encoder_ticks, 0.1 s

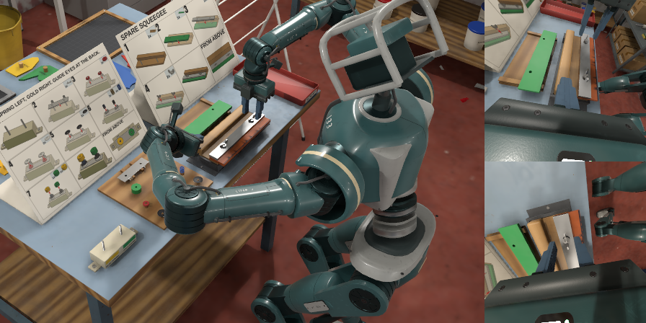R joints 110 27 -102 106 -74 82 -14, 412 -65 81, 0 1 -100, -100 1 0, 34. L joints 104 57 -115 101 -27 48 101, 463 126 84, 0 -84 -55, -100 1 -1, 0. Torso joints 305. Base. Camera -297 1146 1227, 37 -62 -69, -83 -56 5
3299,2351,882,3249,1210,2981,1894,34,3235,2693,744,3192,1738,2596,3203,0,305,0,0,2048

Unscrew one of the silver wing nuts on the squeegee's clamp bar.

3294,2351,879,3255,1204,2975,1899,34,3227,2689,745,3189,1739,2592,3198,0,305,0,0,2048
